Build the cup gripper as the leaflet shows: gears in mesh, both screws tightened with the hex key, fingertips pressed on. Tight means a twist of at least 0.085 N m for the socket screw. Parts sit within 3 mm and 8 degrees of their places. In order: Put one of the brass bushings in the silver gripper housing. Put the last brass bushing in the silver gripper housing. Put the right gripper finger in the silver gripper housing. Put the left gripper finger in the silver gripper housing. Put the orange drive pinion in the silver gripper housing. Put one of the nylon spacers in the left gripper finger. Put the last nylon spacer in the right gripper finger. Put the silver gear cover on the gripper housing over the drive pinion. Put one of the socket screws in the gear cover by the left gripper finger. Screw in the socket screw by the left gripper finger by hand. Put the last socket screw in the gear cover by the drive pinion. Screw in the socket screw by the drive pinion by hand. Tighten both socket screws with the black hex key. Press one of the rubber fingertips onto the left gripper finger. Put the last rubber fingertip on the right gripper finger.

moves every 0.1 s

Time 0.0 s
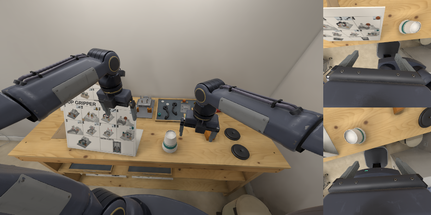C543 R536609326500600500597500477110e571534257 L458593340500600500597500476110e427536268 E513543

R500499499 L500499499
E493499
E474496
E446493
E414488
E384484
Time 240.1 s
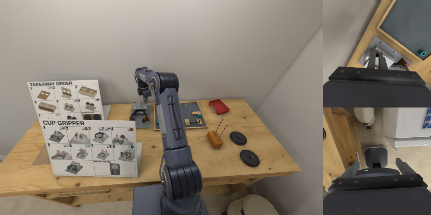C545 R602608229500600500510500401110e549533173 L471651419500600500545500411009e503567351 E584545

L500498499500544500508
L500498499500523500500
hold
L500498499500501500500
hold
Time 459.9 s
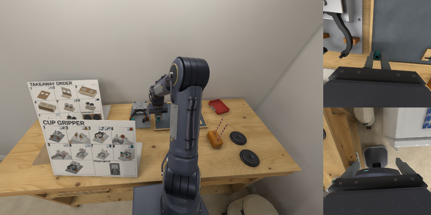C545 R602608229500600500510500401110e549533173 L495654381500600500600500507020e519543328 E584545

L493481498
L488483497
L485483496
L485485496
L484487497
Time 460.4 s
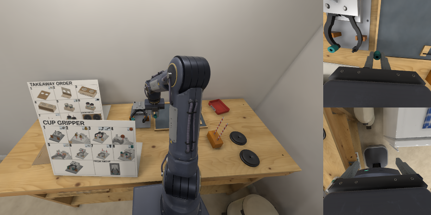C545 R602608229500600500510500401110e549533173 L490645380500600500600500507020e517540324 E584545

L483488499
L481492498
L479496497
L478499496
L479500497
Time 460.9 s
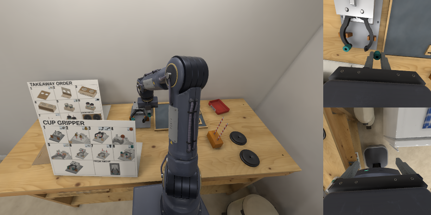C545 R602608229500600500510500401110e549533173 L480642380500600500600500507020e516541325 E584545

L478501496
L479503496
L483505496
L488508496
L493507498
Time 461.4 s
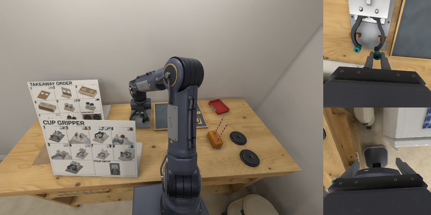C545 R602608229500600500510500401110e549533173 L471645378500600500600500507020e515543329 E584545

L496505499
hold
hold
hold
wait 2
L501500499
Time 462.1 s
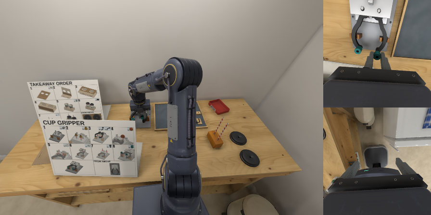C545 R602608229500600500510500401110e549533173 L470646378500600500600500507020e514544331 E584545

L502500499
L502500499
L502500498
hold
L500500499
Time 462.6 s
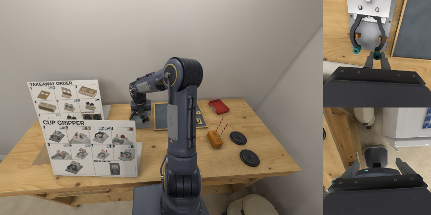C545 R602608229500600500510500401110e549533173 L471647378500600500600500507020e515544330 E584545

L499500500
L499501499
L499501499
L499502499
L500502499
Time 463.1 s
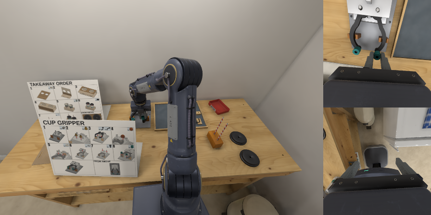C545 R602608229500600500510500401110e549533173 L471648378500600500600500507020e515544331 E584545

L500503499
L500503499
L499504499
L499504499
L499504499
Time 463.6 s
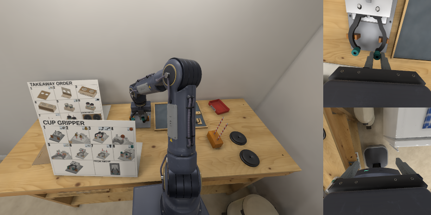C545 R602608229500600500510500401110e549533173 L471649379500600500600500507020e514545332 E584545

L500505500
L500506499
L500505499
L500499499
hold
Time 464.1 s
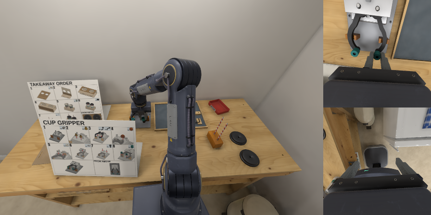C545 R602608229500600500510500401110e549533173 L471650379500600500600500507020e514546333 E584545

hold
L499500499
hold
hold
hold
L500502499
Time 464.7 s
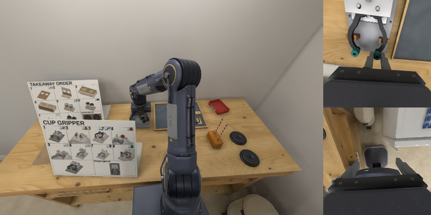C545 R602608229500600500510500401110e549533173 L471650378500600500600500507020e514546333 E584545

L500505499
L500507499
L500508499
hold
L500508499
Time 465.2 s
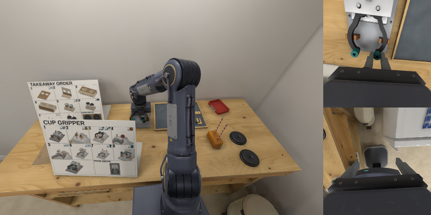C545 R602608229500600500510500401110e549533174 L471651379500600501600500507020e514546334 E584545

hold
L500508499
L500509499
hold
hold
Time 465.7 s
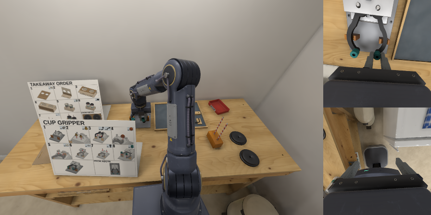C545 R602608229500600500510500401110e549533174 L471652379501600501600499507020e514546334 E584545

L500508499
hold
L500509499
hold
hold
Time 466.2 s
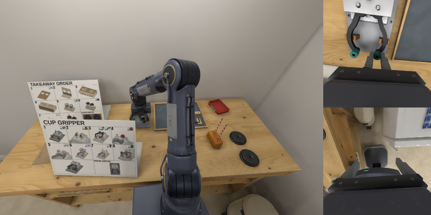C545 R602608229500600500510500401110e549533174 L471652379501600501600499507020e514547335 E584545

hold
L500508499
L500506499
L500505499
L500503499
L500502499
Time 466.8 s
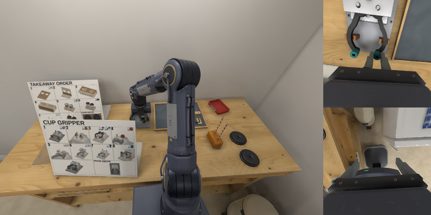C545 R602608229500600500510500401110e549533173 L471652379501600501600499507020e514546334 E584545

L500502500500500500515
L500501500500500500510
hold
hold
hold
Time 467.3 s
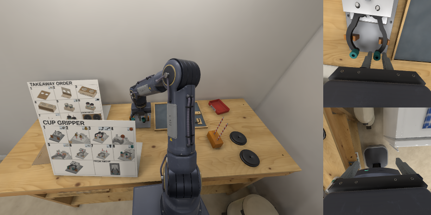C545 R602608229500600500510500401110e549533173 L471652379501600500600499507030e514547334 E584545

L499500499
hold
L499497499
L500494499
L500489499
L499485498
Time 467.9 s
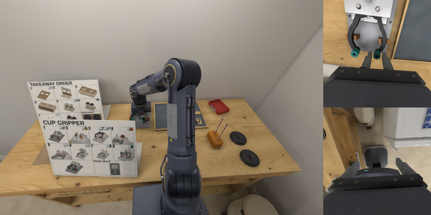C545 R602608229500600500510500401110e549533173 L471651379500600500600500507030e514546333 E584545

L497483498
L494484498
L492485499
L490487499
L489492498
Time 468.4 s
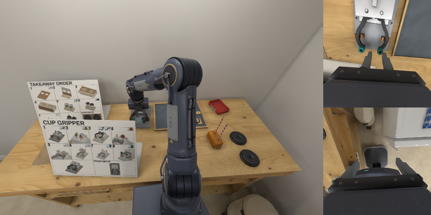C545 R602608229500600500510500401110e549533173 L467642379500600501600500507030e514544330 E584545

L489496498
L493498498
hold
hold
hold
L499496499
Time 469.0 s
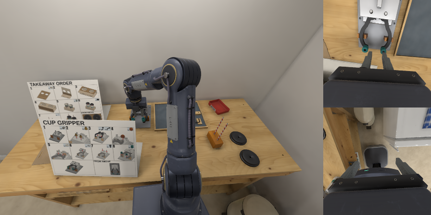C545 R602608229500600500510500401110e549533173 L465642378501600500600499507030e514544331 E584545

L499491499500500500540
L499483498500500500540
L500477498500500500540
L500471502500500500540
L500469508500501500540
